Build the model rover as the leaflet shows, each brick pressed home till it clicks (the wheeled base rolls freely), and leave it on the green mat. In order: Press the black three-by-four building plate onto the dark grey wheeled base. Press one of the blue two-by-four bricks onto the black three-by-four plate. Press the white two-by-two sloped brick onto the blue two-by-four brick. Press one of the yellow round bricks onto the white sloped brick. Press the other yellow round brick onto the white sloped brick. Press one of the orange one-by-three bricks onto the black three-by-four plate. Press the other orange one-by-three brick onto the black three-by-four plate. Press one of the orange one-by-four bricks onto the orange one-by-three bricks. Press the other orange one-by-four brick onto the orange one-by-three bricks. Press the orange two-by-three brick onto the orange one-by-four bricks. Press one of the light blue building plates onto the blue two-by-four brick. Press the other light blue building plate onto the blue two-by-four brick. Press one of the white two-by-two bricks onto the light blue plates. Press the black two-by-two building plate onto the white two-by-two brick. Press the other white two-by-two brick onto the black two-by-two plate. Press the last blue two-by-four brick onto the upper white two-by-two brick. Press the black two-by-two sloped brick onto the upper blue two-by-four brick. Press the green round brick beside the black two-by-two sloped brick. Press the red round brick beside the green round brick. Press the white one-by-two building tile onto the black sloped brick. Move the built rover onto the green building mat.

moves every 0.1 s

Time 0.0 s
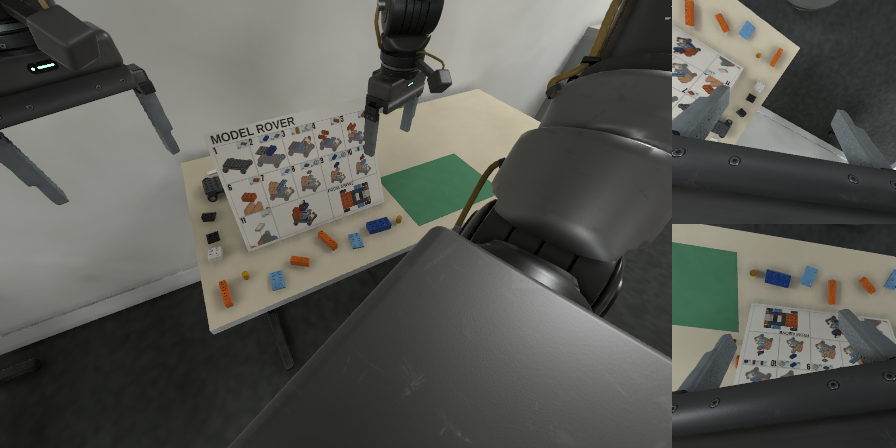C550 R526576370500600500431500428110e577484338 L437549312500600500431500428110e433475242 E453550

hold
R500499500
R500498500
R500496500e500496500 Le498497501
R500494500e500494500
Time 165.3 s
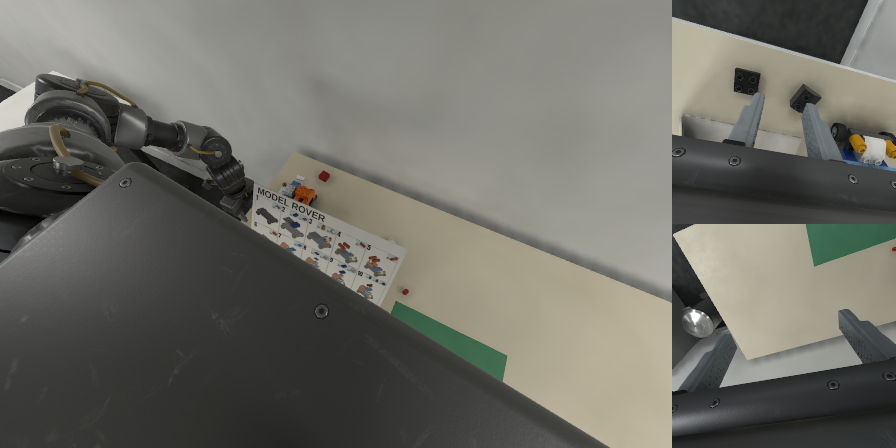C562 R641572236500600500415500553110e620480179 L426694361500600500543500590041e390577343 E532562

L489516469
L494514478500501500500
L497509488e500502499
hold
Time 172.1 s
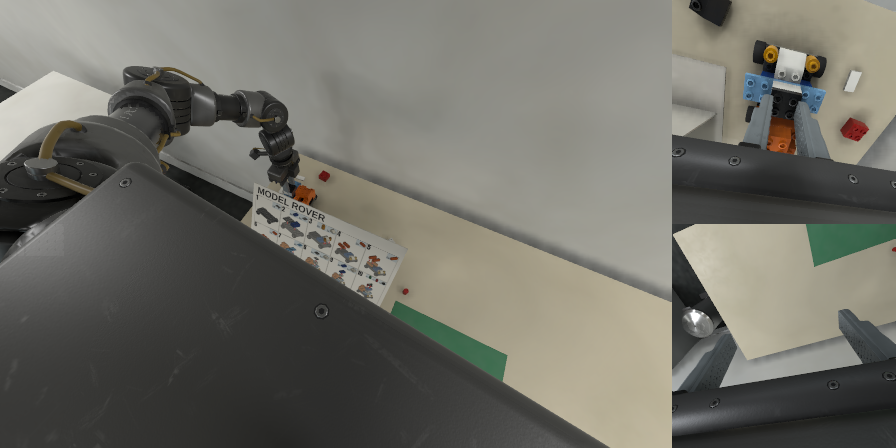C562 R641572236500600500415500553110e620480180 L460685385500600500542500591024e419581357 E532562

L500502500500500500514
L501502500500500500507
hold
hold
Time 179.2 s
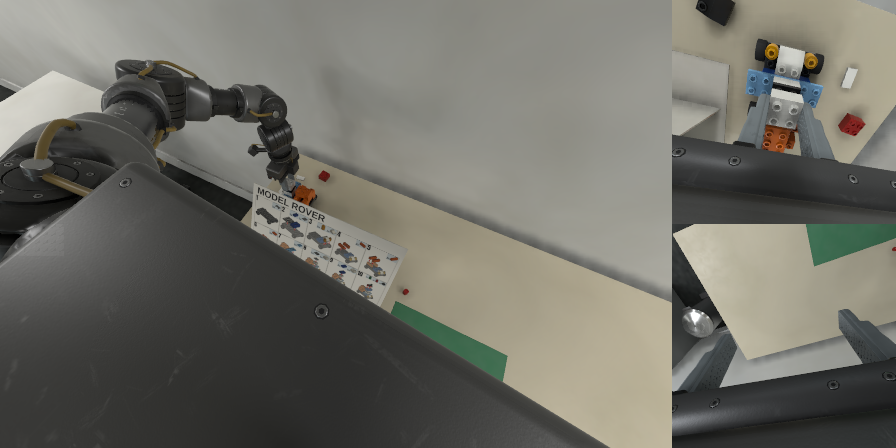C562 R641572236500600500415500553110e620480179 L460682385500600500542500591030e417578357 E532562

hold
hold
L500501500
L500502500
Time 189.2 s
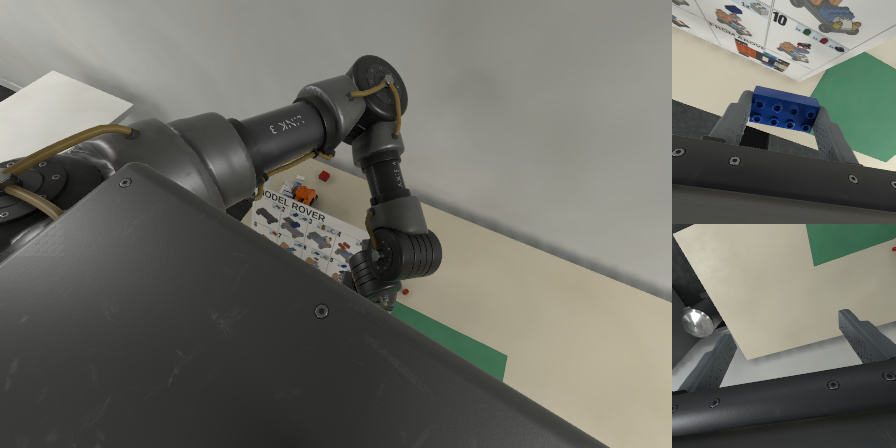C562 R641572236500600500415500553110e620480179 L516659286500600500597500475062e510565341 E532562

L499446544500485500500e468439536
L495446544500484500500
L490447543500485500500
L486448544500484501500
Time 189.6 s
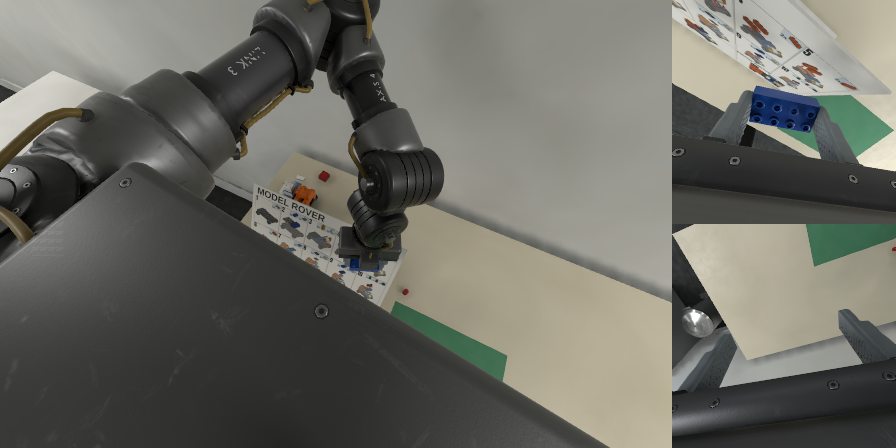C562 R641572235500600500415500553110e620480179 L514638303500600500600500496062e496542354 E532562

L480460550500482501500
L476476555500479500500
L471490560500477500500
L467497561500476500500e422495517
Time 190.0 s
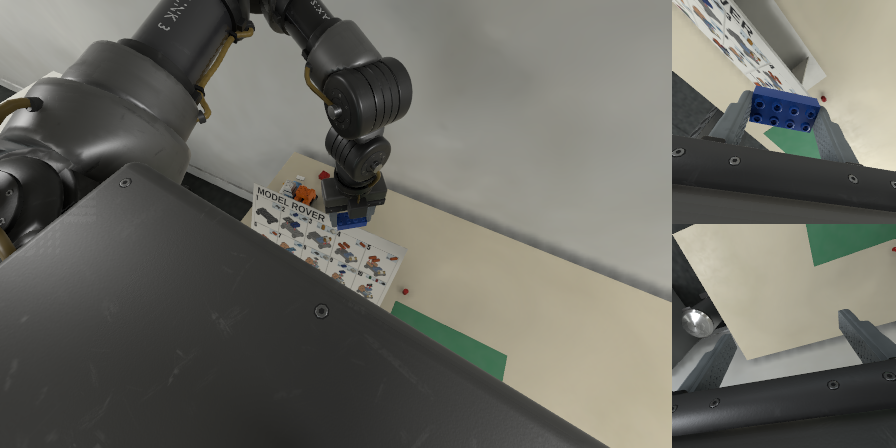C562 R641572236500600500415500553110e620480179 L506627323500600500598500522062e469531364 E532562

L463501561500476500500e424499510
L462503560500476500500e427503505
L461509556500477500500e437509500
L462516553501477500500e444515498
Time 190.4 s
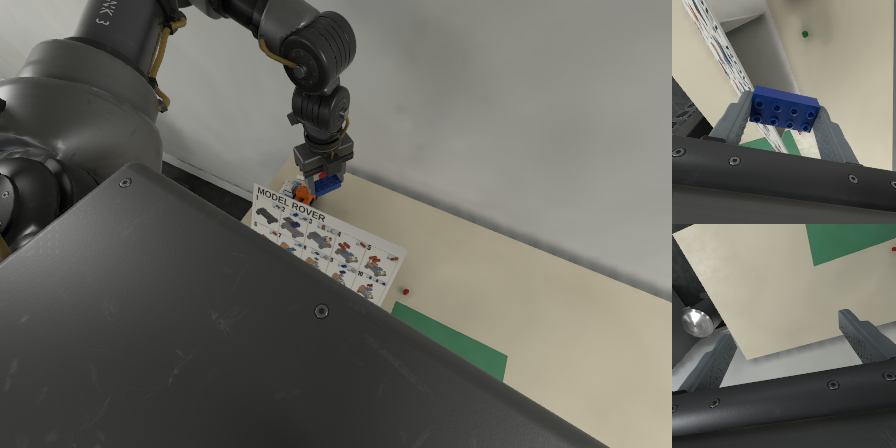C562 R641572236500600500415500553110e620480179 L492628346500600499586500552062e441532366 E532562

L463529548501479500500e452526497
L466539544501481501500
L469548540500483501500
L471552536501484500500
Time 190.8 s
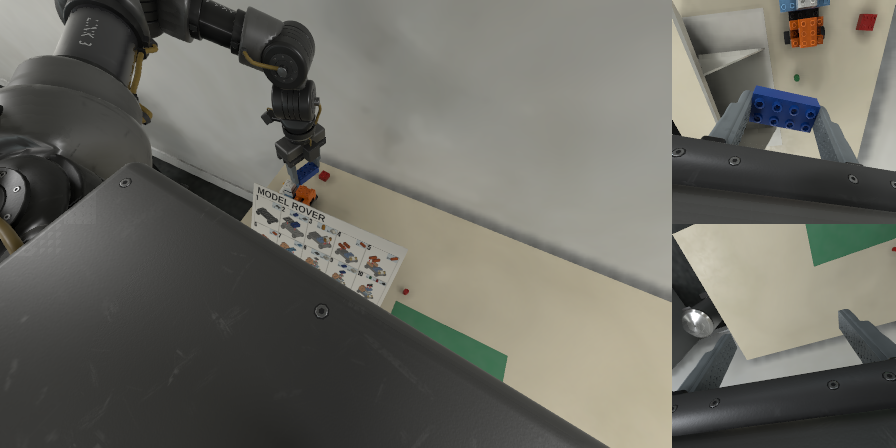C562 R641572235500600500415500553110e620480179 L478641364499600499569501572062e426542365 E532562

L472555534501485500500
L472554533501485500500
L474552531501486500500e496528497
L475549529501487500500e499526497
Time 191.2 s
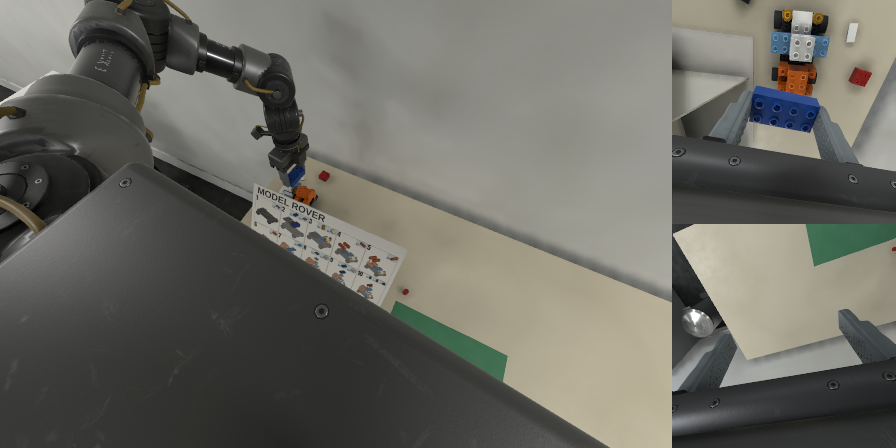C562 R641572236500600500415500553110e620480179 L467662377499600499553501585062e421555364 E532562

L480541524501489499500e502523498
L485533519501492500500
L492523510501495500500
L498514504
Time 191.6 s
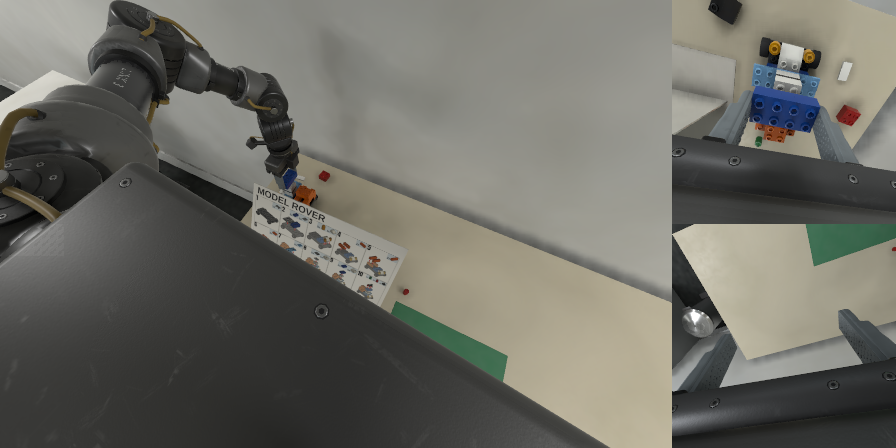C562 R641572235500600500415500553110e620480179 L461675384500600499543501590062e423562363 E532562

L501506500
hold
hold
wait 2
L500501500
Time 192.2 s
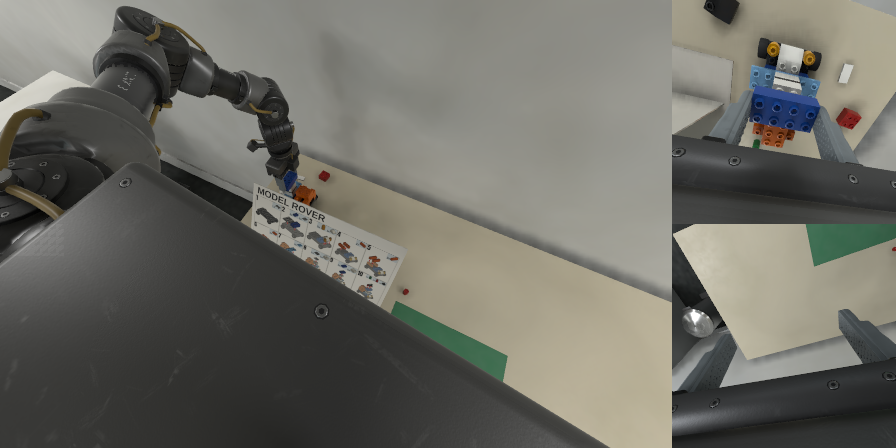C562 R641572236500600500415500553110e620480179 L461677385500600500542500591062e423564363 E532562

L499502500
L499502500
hold
hold
L499502501
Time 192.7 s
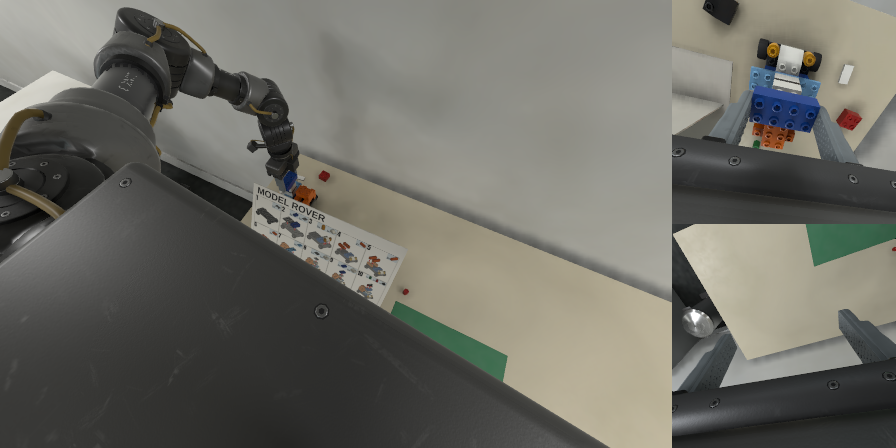C562 R641572236500600500415500553110e620480179 L461678385500600500542500591062e423564363 E532562

L499503501
L499503500
L499502500
L500502500
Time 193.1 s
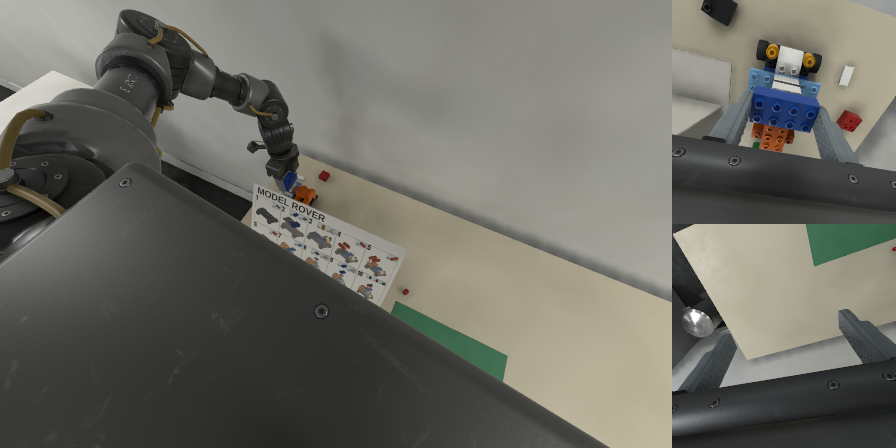C562 R641572235500600500415500553110e620480179 L460679385500600500542500591062e423565363 E532562

L500501501
L501502501
hold
L500504501
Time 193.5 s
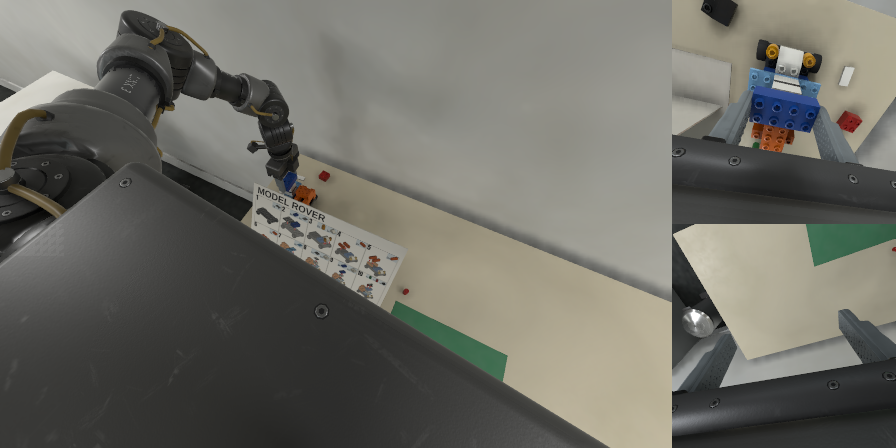C562 R641572236500600500415500553110e620480180 L460679385499600500542500591062e424565363 E532562

L500506501
L500508500
L500509500
hold
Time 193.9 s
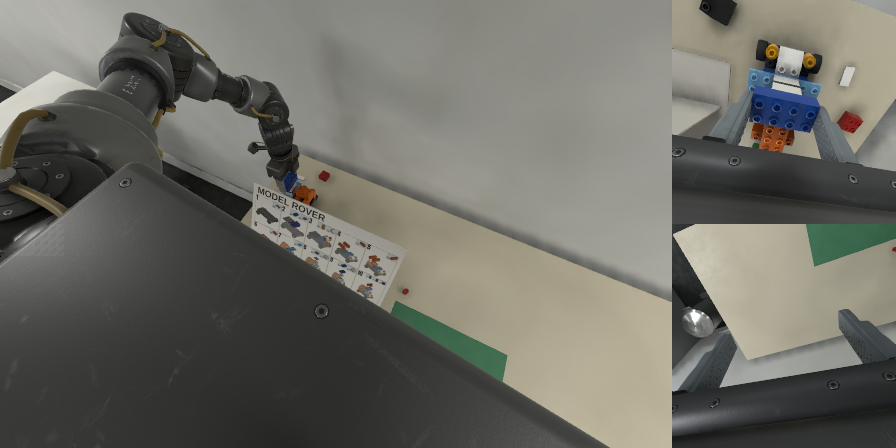C562 R641572236500600500415500553110e620480180 L460680386500600500542500591062e424566363 E532562

hold
L500504500
L500502500500501500500
L500501500
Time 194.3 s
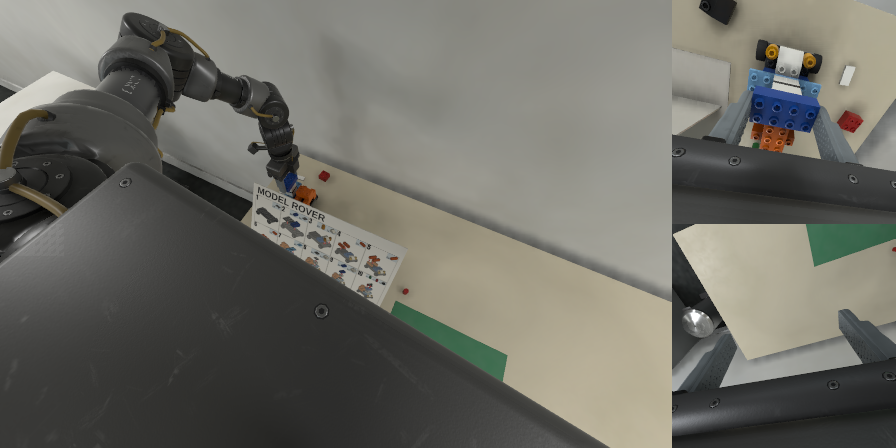C562 R641572236500600500415500553110e620480180 L460679385500600500542500591062e424566363 E532562

L500501500500500500514
L500501500500500500507
hold
hold
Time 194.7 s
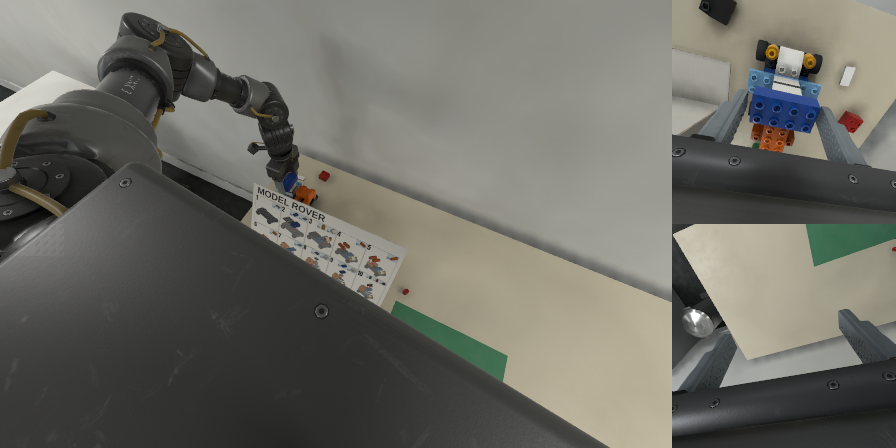C562 R641572236500600500415500553110e620480179 L460680385500600500542500591076e424566363 E532562

hold
hold
hold
hold
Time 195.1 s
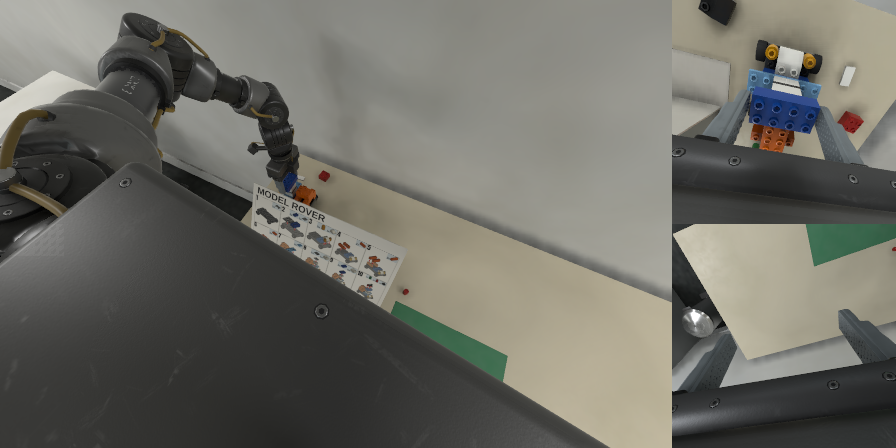C562 R641572236500600500415500553110e620480179 L460680385500600500542500591069e424566363 E532562

L501497500
L501485500
L498473501500503500500
L487472502500519500500
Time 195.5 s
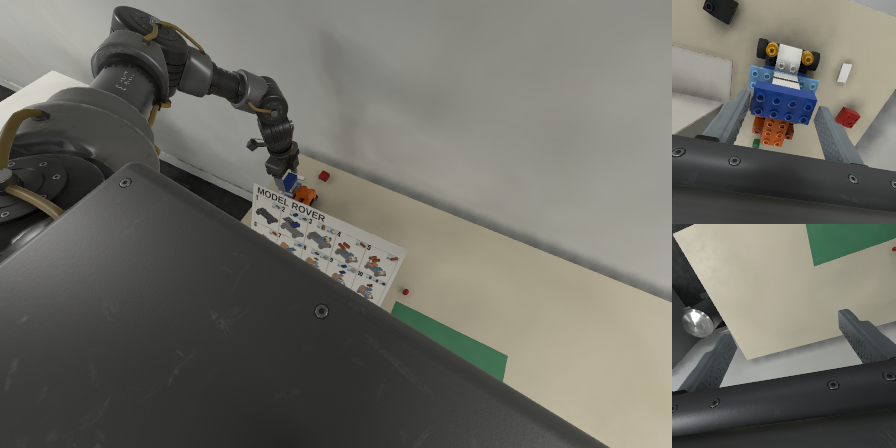C562 R641572235500600500415500553110e620480179 L460675385500600500543500590069e422562362 E532562

L476479503500536500476e475485494
L468488503500548500500e473490492
L466494502500550500500e472495490
L467498497500551500500e472497489
